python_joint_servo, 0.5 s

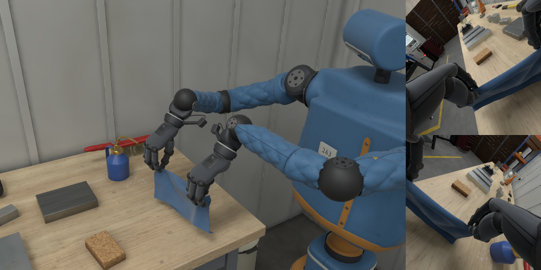R joints 36 59 -23 113 53 -79 26, 513 -360 129, 0 0 -100, 99 11 0, 0, tips 17 44 121, 24 57 125, 6 57 124, -13 53 121. L joints 87 -14 -89 75 -135 92 -86, 492 -169 129, 1 -4 -100, -100 -10 -1, 0, tips 17 -43 121, 24 -57 124, 6 -57 123, -13 -54 121. Torso joints 413. Camera 951 518 742, -50 -74 -45, -84 54 3
right.servo_j([0.630, 1.024, -0.398, 1.976, 0.932, -1.375, 0.453])
right.gripper.move(0.000)
right.move_thumb(0.017, 0.044, 0.121)
right.move_index(0.024, 0.057, 0.125)
right.move_middle(0.006, 0.057, 0.124)
right.move_ring(-0.013, 0.053, 0.121)
left.servo_j([1.511, -0.245, -1.553, 1.308, -2.348, 1.600, -1.495])
left.gripper.move(0.000)
left.move_thumb(0.017, -0.043, 0.121)
left.move_index(0.024, -0.057, 0.124)
left.move_middle(0.006, -0.057, 0.123)
left.move_ring(-0.013, -0.054, 0.121)
torso.move(0.413)

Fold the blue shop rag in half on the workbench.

right.servo_j([0.894, 0.859, -0.482, 1.738, 0.904, -1.465, 0.344])
right.move_thumb(0.019, 0.055, 0.117)
right.move_index(0.023, 0.046, 0.120)
right.move_middle(0.006, 0.054, 0.122)
right.move_ring(-0.013, 0.054, 0.121)
left.servo_j([1.604, -0.272, -1.519, 1.065, -2.267, 1.488, -1.680])
left.gripper.move(0.001)
left.move_thumb(0.019, -0.055, 0.117)
left.move_index(0.023, -0.048, 0.121)
left.move_middle(0.006, -0.054, 0.122)
left.move_ring(-0.013, -0.053, 0.121)
